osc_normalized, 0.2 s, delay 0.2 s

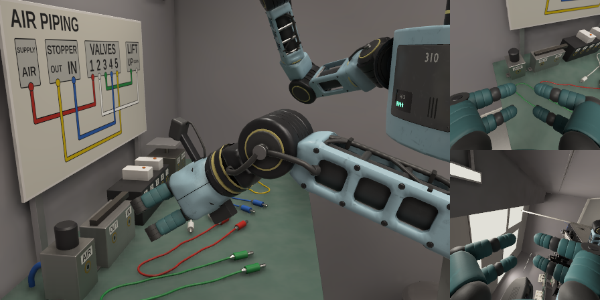R 368 -159 590, 23 91 36, 26 30 -92, 22, tips 19 -19 109, 19 19 109, -19 19 109, -19 -19 109. L 600 171 152, 65 -50 -58, -61 -79 0, 22, tips 19 19 109, 19 -19 109, -19 -19 109, -19 19 109. Base. Camera 561 695 380, -11 -96 -25, -99 11 0

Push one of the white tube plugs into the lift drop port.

[0.527, -0.214, -0.301, 0.670, 0.822, 0.196, 0.61, 0.000, 0.000, 0.000, 0.000, 0.000, 0.000, 0.000, 0.000, 0.000, 0.000, 0.000, 0.000, 0.000, 0.000, 0.000, 0.000, 0.000, 0.000, 0.61, 0.000, 0.000, 0.000, 0.000, 0.000, 0.000, 0.000, 0.000, 0.000, 0.000, 0.000, 0.000, 0.000, 0.000, 0.000]
